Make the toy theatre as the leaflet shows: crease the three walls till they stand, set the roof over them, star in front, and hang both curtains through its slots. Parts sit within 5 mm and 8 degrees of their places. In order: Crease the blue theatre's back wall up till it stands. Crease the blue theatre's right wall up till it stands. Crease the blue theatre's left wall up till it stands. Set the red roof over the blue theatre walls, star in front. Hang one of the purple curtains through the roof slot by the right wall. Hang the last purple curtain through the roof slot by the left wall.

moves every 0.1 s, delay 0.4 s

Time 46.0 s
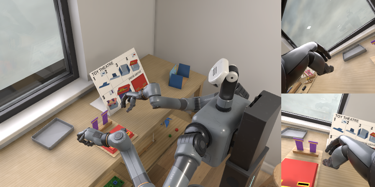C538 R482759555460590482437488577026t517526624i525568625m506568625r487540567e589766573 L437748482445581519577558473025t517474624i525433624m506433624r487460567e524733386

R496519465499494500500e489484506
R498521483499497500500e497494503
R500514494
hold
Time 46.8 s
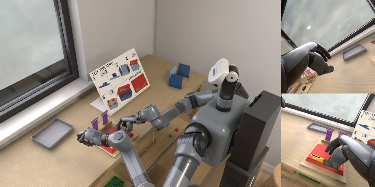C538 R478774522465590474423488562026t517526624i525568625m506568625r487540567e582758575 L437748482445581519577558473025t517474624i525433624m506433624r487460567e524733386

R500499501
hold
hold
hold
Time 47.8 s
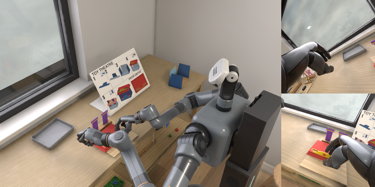C538 R475774522465590474423488562026t517526624i525568625m506568625r487540567e581758574 L437748482445581519577558473025t517474624i525433624m506433624r487460567e524733386

R500514500t500501500i500499500m500499500r500499500
R500511500t501507498i500497499m500497499r500500499e502502501
R500507500t500496502i500501501m500500501r500500501
Rt500501500i500499500m500499500
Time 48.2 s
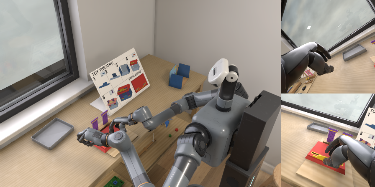C538 R468779524466590474422488561017t517531623i525564624m506564624r487540567e578757571 L437748482445581519577558473025t517474624i525433624m506433624r487460567e524733386

R501500500t501509497i500495499m500495499r500500498
Rt500500501i500497501m500498501r500500501
Rt499499502i500498501m500497501r500500501
Rt499498502i500497501m500497501
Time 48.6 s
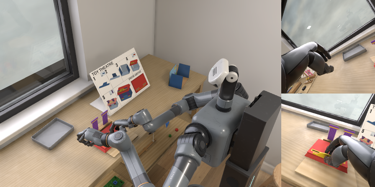C538 R468783524465590474422488562011t517535623i525562624m506562624r487540566e579758571 L437748482445581519577558473025t517474624i525433624m506433624r487460567e524733386

Rt500503500i500495500m500495500
Rt500505500i499494500m500495500
Ri500495500m500495500
Rt501510496i500494497m500496497r500500499
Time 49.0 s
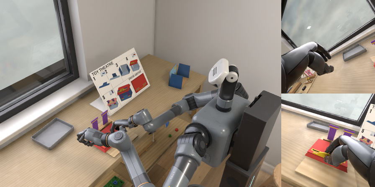C538 R468783524465590474422488562006t517536624i525559625m506558624r487540567e579758571 L437748482445581519577558473025t517474624i525433624m506433624r487460567e524733386

Rt503521490i499489494m500491494r500500497
Rt504530485i499485493m500488492
Rt504528486i499485493r500500497
Rm500487493r500500497
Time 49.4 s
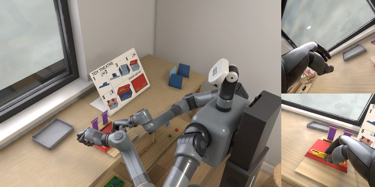C538 R468783524465590474422488562000t517538624i524555626m506554625r487540567e579758571 L437748482445581519577558473025t517474624i525433624m506433624r487460567e524733386

Rr500500497
Rr500500497
R500499500
R502492499r500501497
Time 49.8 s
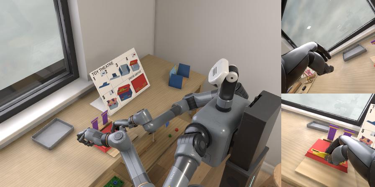C538 R468783524465590474422488562000t517541623i524554624m506553624r487540563e579758571 L437748482445581519577558473025t517474624i525433624m506433624r487460567e524733386

R505484499
R512475506
R519470515r500501498
R529474526500499500500e522496527
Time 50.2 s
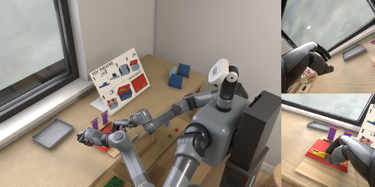C538 R468783524465590474422488562000t517541623i524554624m506553624r487540560e579758571 L437748482445581519577558473025t517474624i525433624m506433624r487460567e524733386

R537481534500498500500e533498532
R540485537500498500500e540500531
R541486537500498500500e542499528
R541486537500498499500
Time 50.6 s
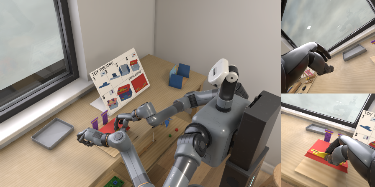C538 R474772528465590474422488562000t517541623i524554624m506553624r487542557e581757575 L437748482445581519577558473025t517474624i525433624m506433624r487460567e524733386

R541485537500498499500
R541485537500498500500
R541486537501498500500e551487519
R540486538501498499500
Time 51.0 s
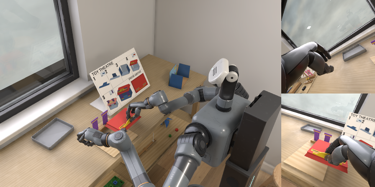C538 R491765543465590473421487559000t517541623i524554624m506553624r487542556e597757588 L437748482445581519577558473025t517474624i525433624m506433624r487460567e524733386

R539486538500498499500
R539488539500498500500
R539489541500498500500
R538489541500498499500
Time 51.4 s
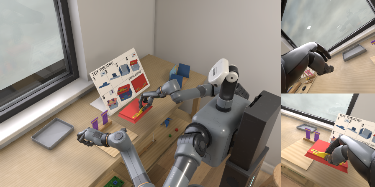C538 R509759559466590472419487557000t517541623i524554624m506553624r487542556e618754597 L437748482445581519577558473025t517474624i525433624m506433624r487460567e524733386

R537490541500498499500
R535491542e550469489
R535492543500499500500
R534493544500498500500
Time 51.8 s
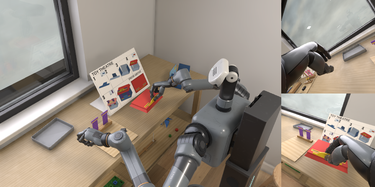C538 R526754576467590471417487555000t517541623i524554624m506553624r487542556e642746600 L437748482445581519577558473025t517474624i525433624m506433624r487460567e524733386

R534494545500498500500
R533494546
R531496547500499500500
R531497548500498500500
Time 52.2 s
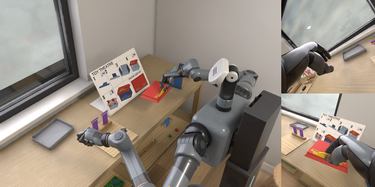C538 R541750594468590470416488553000t517541622i524554624m506553624r487542556e664733595 L437748482445581519577558473025t517474624i525433624m506433624r487460567e524733386

R530498548
R529499549500498499500
R528499548
R528499548501499500500
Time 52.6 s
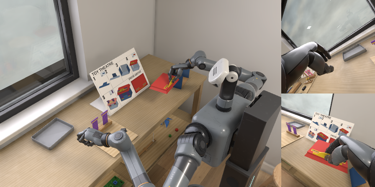C538 R555748614468589469415487551000t517541622i524555624m506554624r487542556e674732589 L437748482445581519577558473025t517474624i525433624m506433624r487460567e524733386

R528500549501499500500
R528500549500498499500
R528500549
R527500549500499500500
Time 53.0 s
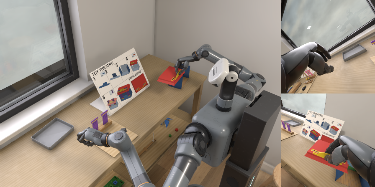C538 R568747635469590468414487549000t517541622i524555624m506554624r487542556e673735588 L437748482445581519577558473025t517474624i525433624m506433624r487460567e524733386

R526501546501499500500
R519507534501499500500
R512512520
R505510509
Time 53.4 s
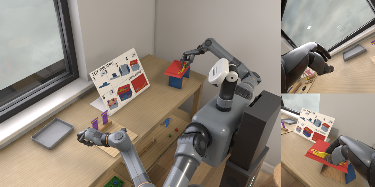C538 R580747656470590467412488547000t517541622i524555624m506554624r487542556e668734593 L437748482445581519577558473025t517474624i525433624m506433624r487460567e524733386

hold
hold
hold
R500507499501500501500t505526488i499483493r500501500
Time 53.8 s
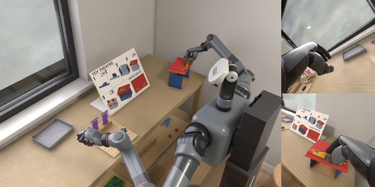C538 R587751669470589467412487545000t517541622i524555624m506554624r487542556e660733598 L437748482445581519577558473025t517474624i525433624m506433624r487460567e524733386

R499515499502500503500
R499518499
R500515500501500502500
R500512500e502504498
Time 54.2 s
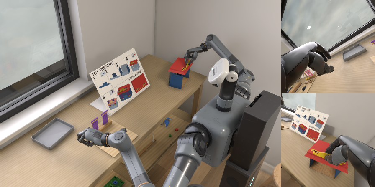C538 R587751669470590468412487545000t517541622i524555625m506554624r487542556e659733598 L437748482445581519577558473025t517474624i525433624m506433624r487460567e524733386

R500511500e502501499
R500509500
R500507499
R500505500
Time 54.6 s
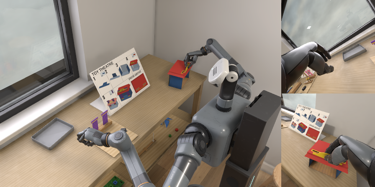C538 R587758669467589469412483545000t517540623i524554625m506553624r486543556e660737596 L437748482445581519577558473025t517474624i525433624m506433624r487460567e524733386

R500501500
hold
hold
R500500500t503521491i499488494m500491495
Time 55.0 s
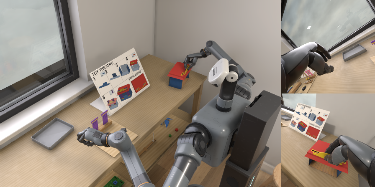C538 R587762669467589469412483545000t517540623i524554625m506553624r486543556e661738596 L437748482445581519577558473025t517474624i525433624m506433624r487460567e524733386

Rt501507498i500496499m500497499
Rt500499500i500501500m500501500
Rt500499500i500501500m500501500
Rt500499500i500501500m500502500
Rt500498500i500502500
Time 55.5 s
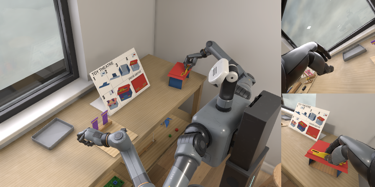C538 R587762669467589469412483545000t517540623i524554625m506553624r486543556e661738595 L437748482445581519577558473025t517474624i525433624m506433624r487460567e524733386

Rt500495500i501506500m500505500r500499502
Rt500495500r500499505
Ri500503500r500499505
Rr500499505
Rt500498500m500502500r500499505
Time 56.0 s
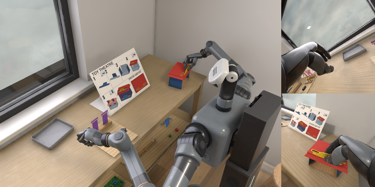C538 R587762669467589469412483545003t517538623i524557625m506556624r486543556e661738595 L437748482445581519577558473025t517474624i525433624m506433624r487460567e524733386

R500497500r500499504
R500493500r500499503
R500483499
R497475497t500497500i500503499m500503500
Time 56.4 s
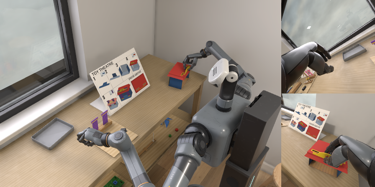C538 R587762669467589469412483545012t517533623i525562625m506560624r487541562e661738595 L437748482445581519577558473025t517474624i525433624m506433624r487460567e524733386

R484476486500500499500t500494500i501506499m500506500
R470483474501501498500i501506500
R462492467501502498500
R459497466501502498500
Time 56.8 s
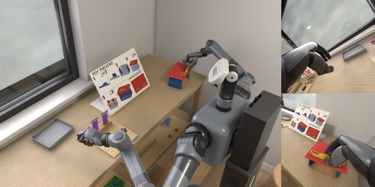C538 R587759669467589469412483545014t517531623i525562625m506562624r487540566e661737596 L437748482445581519577558473025t517474624i525433624m506433624r487460567e524733386

R459499466500502498500e501498500
R459499466501502499500e499496502
R459500465501502499500
R458500464501502499500
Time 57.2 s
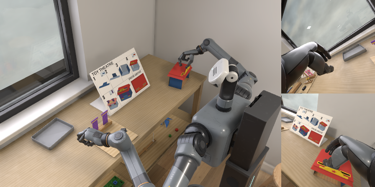C538 R576751660469590471413485546025t517526623i525568625m506568624r487540567e663735595 L437748482445581519577558473025t517474624i525433624m506433624r487460567e524733386

R458500465501501498500
R459500465500501498500
R459499466500502499500
R459499465501502499500
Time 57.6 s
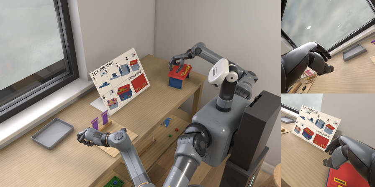C538 R558751645470592473414487549026t517526623i525568625m506568625r487540567e663734596 L437748482445581519577558473025t517474624i525433624m506433624r487460567e523733386

R459500465501502499500
R459500465501502499500
R459500465501501499500
R459500465501501499500
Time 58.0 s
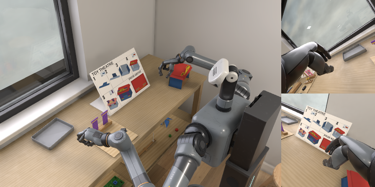C538 R540751630473593474414489551026t517526623i525568625m506568625r487540567e655735599 L437748482445581519577558473025t517474624i525433624m506433624r487460567e523733386

R459500465501502498500
R459499465
R459499465501502499500
R459500465501502499500
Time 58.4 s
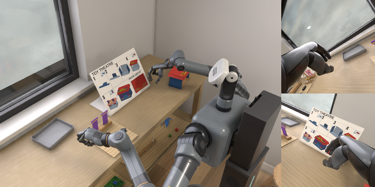C538 R522751615474594476415490552026t517526623i525568625m506568625r487540567e641738603 L437748482445581519577558473025t517474624i525433624m506433624r487460567e523733386

R459500465501501499500
R459500465501501499500
R459500465500502499500
R459500465500502499500
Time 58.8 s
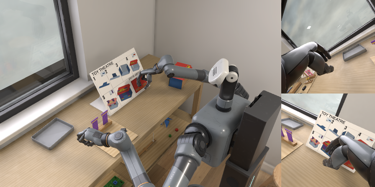C538 R504751600476594478417492555026t517526623i525568625m506568625r487540567e622741604 L437748482445581519577558473025t517474624i525433624m506433624r487460567e523733386

R459500465501501499500
R459500465501501499500e455487479
R459500465501502499500
R459499465501502499500
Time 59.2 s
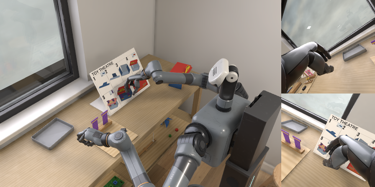C538 R487751585478595479418493556026t517526623i525568625m506568625r487540567e601740599 L437748482445581519577558473025t517474624i525433624m506433624r487460567e523733386

R460500466501501499500
R462501468501501499500
R473509477
R485515488
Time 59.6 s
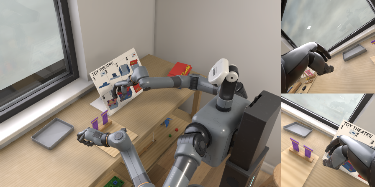C538 R469751570480596481419495558026t517526623i525568625m506568625r487540567e582736590 L437748482445581519577558473025t517474624i525433624m506433624r487460567e523733386

R495512497
hold
hold
R500500501500501500500
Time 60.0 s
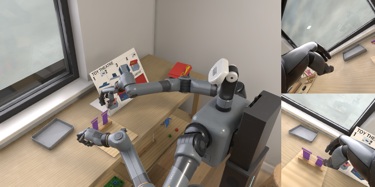C538 R453753556482597482419496559026t517526623i525568625m506568625r487540567e567731576 L437748482445581519577558473025t517474624i525433624m506433624r487460567e524733386

hold
R500500500
R500501500t500502500i500497500m500497500
R499508502t500504500i500495500m500495500
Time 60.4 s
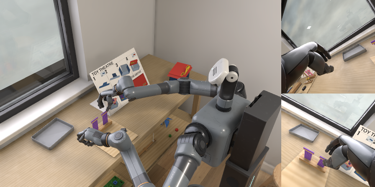C538 R452756556481597482420495559026t517526623i525568625m506568625r487540567e566732575 L437748482445581519577558473025t517474624i525433624m506433624r487460567e524733386

R497515503t500504500i500495500m500495500
R498517503t500504500
R499515501t500501500e502504501
R500513500t501508498i500495498m500496498r500500498
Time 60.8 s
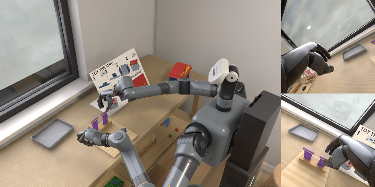C538 R452756556481597482420495560023t517526623i525566625m506566625r487540567e566732575 L437748482445581519577558473025t517474624i525433624m506433624r487460567e524733386

R500510500t500499500i500499500m500499500r500501500
R500506500t501505499i500497499m500497499r500500499
Rt501509498i500495499m500496499r500500497
Rt500499500i500501500m500501500r500500501
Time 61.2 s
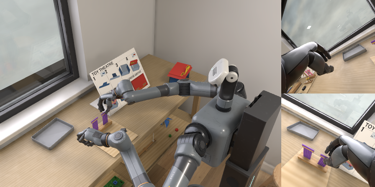C538 R451763557481597482420496560015t517531623i525562625m506562624r487540566e567734574 L437748482445581519577558473025t517474624i525433624m506433624r487460567e524733386

Rt499496501i500501501m500500501
Rt499498502i500499501m500498501
hold
Rt500503500i500496500m500496500
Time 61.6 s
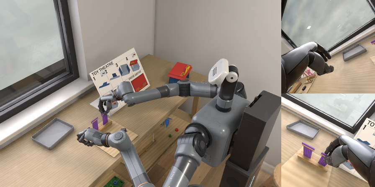C538 R451765557481597482420496560003t518538621i524557623m506558623r487540564e567735574 L437748482445581519577558473025t517474624i525433624m506433624r487460567e524733386

Rt500505500i500496500m500496500
Ri500496500m500496500
Rt500502500i500496500m500496500
Rt501510497i500495498m500496498r500500499
